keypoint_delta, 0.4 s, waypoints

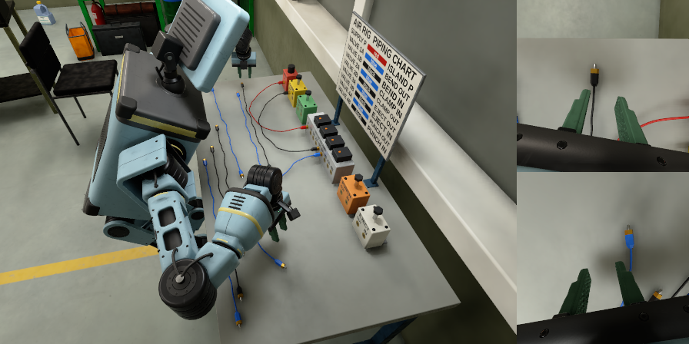R 64 783 478, 22 97 -14, -55 0 -83, 35. L -62 781 1352, 1 97 26, 100 0 -1, 35. Base. Camera 861, 0 74 67, 100 0 0

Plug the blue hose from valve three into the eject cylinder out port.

R497513445497499488493499502 L493509517482500509493500490
